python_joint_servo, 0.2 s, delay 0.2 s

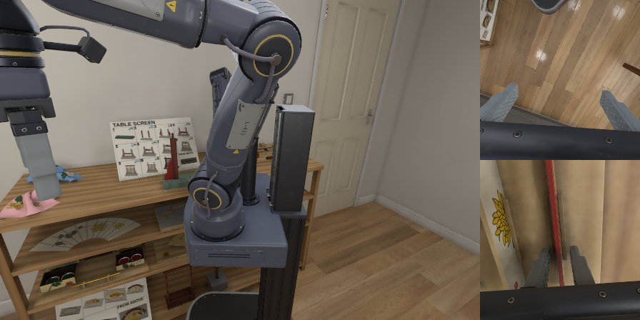R joints 79 32 -32 93 32 43 -150, -21 -647 39, 1 -1 -100, -44 90 -1, 26. L joints -16 -15 -33 84 -28 101 21, 258 458 416, 0 0 -100, -71 71 0, 110. Torso joints 590. Base. Camera 12 732 544, -1 -93 -36, -100 0 3
right.servo_j([1.373, 0.560, -0.552, 1.614, 0.561, 0.747, -2.620])
right.gripper.move(0.026)
left.servo_j([-0.272, -0.258, -0.570, 1.468, -0.483, 1.761, 0.371])
left.gripper.move(0.110)
torso.move(0.590)
base.move(0.000, 0.000, 0.000)

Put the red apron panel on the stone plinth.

right.servo_j([1.373, 0.558, -0.552, 1.616, 0.562, 0.743, -2.621])
right.gripper.move(0.000)
